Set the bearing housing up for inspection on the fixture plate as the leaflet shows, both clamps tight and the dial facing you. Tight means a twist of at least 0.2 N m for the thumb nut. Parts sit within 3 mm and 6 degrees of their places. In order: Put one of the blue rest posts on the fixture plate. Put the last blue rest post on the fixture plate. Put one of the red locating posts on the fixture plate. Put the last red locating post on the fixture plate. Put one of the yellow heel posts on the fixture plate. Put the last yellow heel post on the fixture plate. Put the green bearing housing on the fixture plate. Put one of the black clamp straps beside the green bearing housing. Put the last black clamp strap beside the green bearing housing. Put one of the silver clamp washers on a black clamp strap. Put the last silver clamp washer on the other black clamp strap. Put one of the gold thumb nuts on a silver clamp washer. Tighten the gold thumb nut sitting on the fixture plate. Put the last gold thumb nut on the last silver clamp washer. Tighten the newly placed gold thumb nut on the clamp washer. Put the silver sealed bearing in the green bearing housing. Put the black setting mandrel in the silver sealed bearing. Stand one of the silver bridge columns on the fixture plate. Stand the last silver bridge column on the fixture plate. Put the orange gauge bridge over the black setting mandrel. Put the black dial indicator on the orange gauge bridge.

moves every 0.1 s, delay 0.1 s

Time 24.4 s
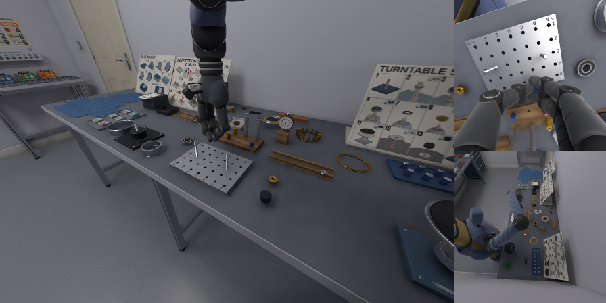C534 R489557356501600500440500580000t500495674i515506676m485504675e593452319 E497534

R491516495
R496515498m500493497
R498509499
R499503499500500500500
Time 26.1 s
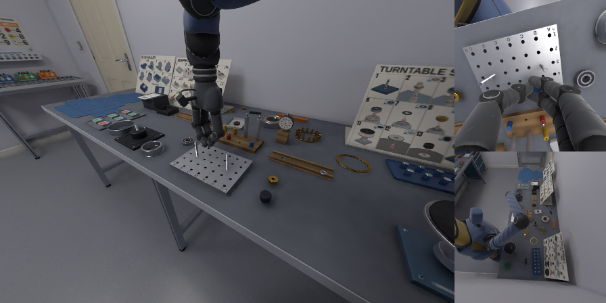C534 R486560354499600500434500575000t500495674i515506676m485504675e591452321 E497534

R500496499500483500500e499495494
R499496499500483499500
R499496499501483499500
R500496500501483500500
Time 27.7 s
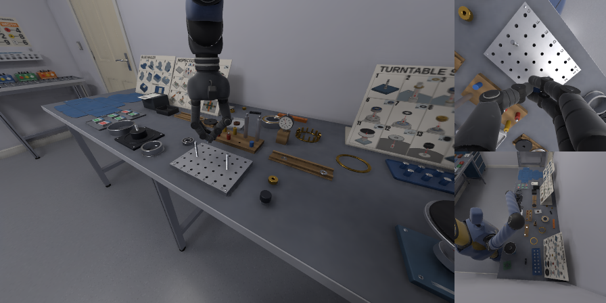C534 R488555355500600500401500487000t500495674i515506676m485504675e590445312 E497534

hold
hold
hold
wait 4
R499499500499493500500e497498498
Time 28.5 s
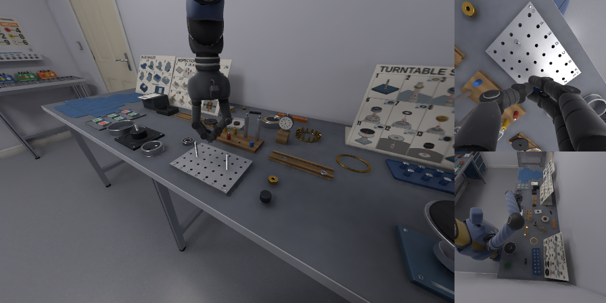C534 R488555355500600500402500481000t500495674i515506676m485504675e590445312 E497534

R498499501499487500500
R498499501499485499500
R498499501499485499500
R498499501499484500500
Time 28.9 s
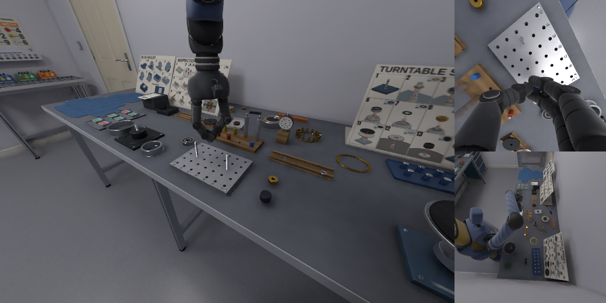C534 R488555356500600499406500467000t500495674i515506676m485504675e589444311 E497534

R499499501499484500500
R499499501499484499500
R498499500499485499500e491495496
R497499500500485499500
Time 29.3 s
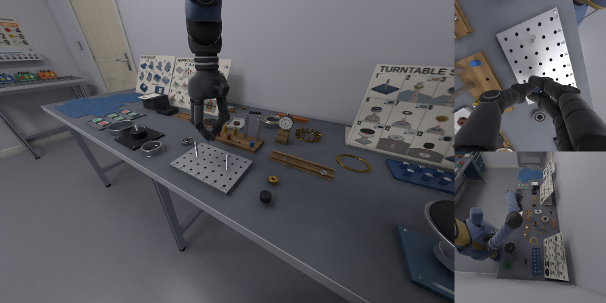C534 R488555356501600497414499449000t500495674i515506676m485504675e586443310 E497534

R497499500500485499500
R498499500499484499500
R498499500499484499500
R498499500500485499500
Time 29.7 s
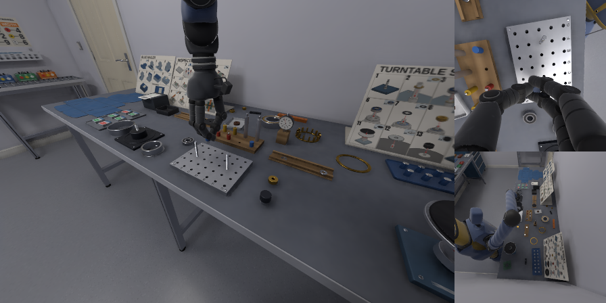C534 R487555357503600496430500429000t500495674i515506676m485504675e583440308 E497534

R498500500500485499500e492495495
R498500500500485499500
R498499500499484499500
R498499500499484499500
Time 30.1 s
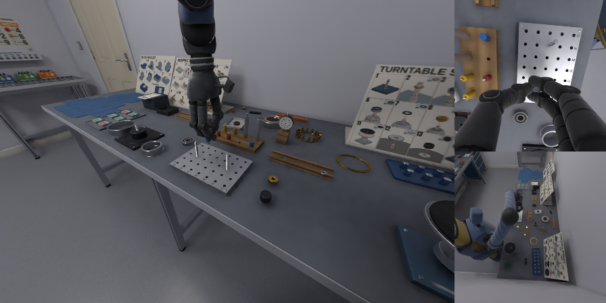C534 R487555357505600497448500415000t500495674i515506676m485504675e579438306 E497534

R498500500500485499500
R499501500500485499500e496501502
R499502500500485499500e499506509
R498506501500489499500
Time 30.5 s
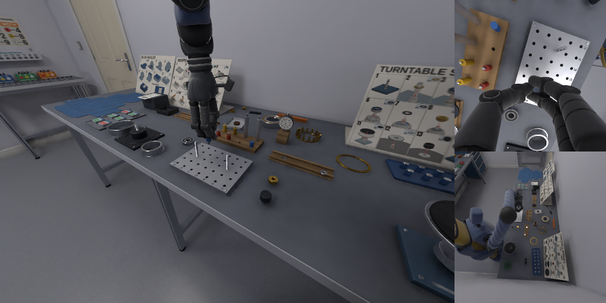C534 R486555358507600497469499405000t500495674i515506676m485504675e576437305 E497534

R497510501500494500500
R498512499
R499514499
R499514499
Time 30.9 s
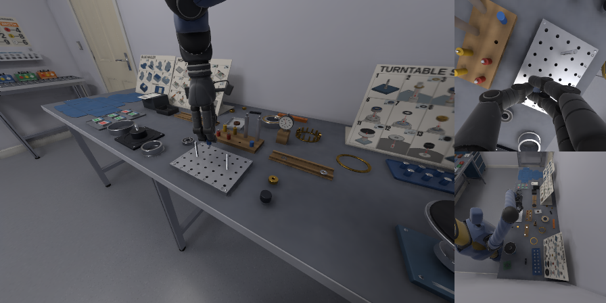C534 R486559358508600498479499402000t500495674i515505676m485504675e576440309 E497534

R499512499
R499506499
hold
hold
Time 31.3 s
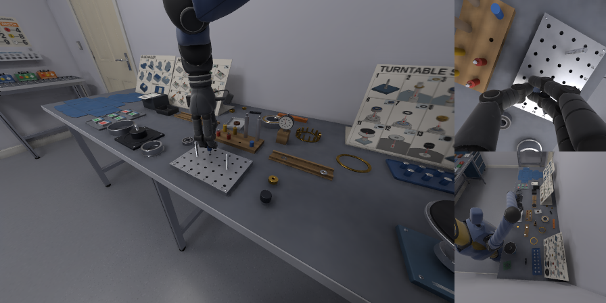C534 R486565358508600498479499402000t500495674i515505676m485504675e576442312 E497534

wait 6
R500501498500500499500
R500503498
hold
hold
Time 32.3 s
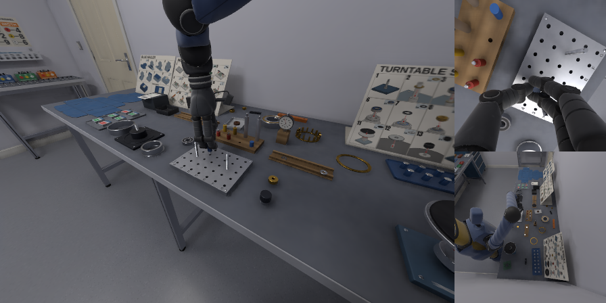C534 R486565358508600498479499402000t500495674i515505676m485504675e576442312 E497534

hold
R499500499
R499501499
R500501499
R500501499
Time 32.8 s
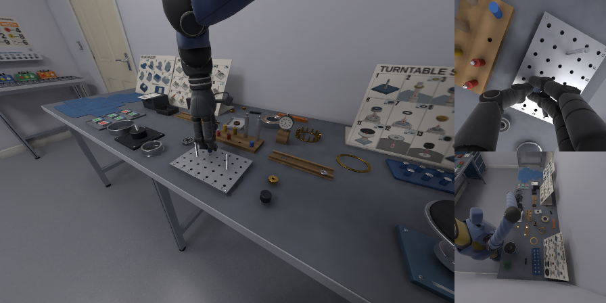C534 R486566358508600498479499402000t500495674i515505676m485504675e576442313 E497534

hold
R499501499t500509496i500493497m500494498
R499501499t500506497i500495498m500497499
R499499499
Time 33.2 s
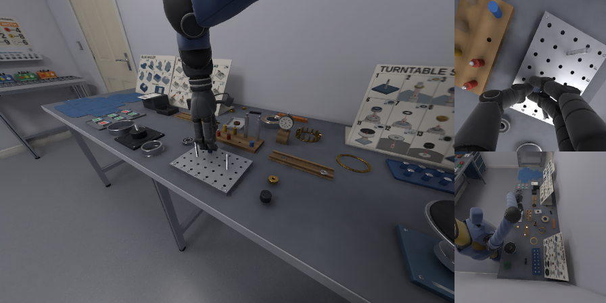C534 R486566358508600498479499402000t500495674i515505676m485504675e576442313 E497534

Rt500506497i500495498
hold
hold
hold
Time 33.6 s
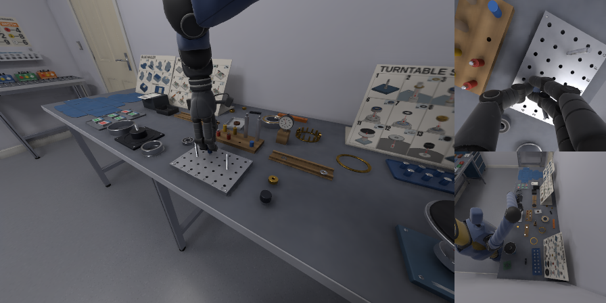C534 R486567358508600498479499402000t500495674i515506676m485504675e576442313 E497534

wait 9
R499499499
hold
R499500499
R499501499
R499501499
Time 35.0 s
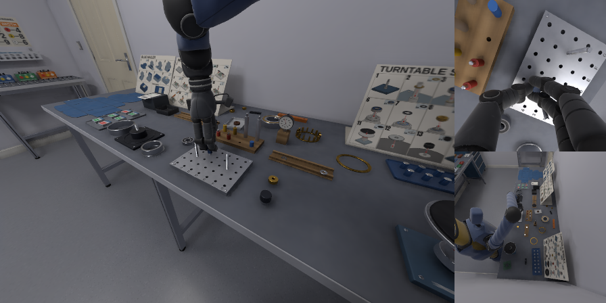C534 R486567358508600498479499402000t500495674i515506676m485504675e576443313 E497534

R499501499
hold
R499501499
R499501499
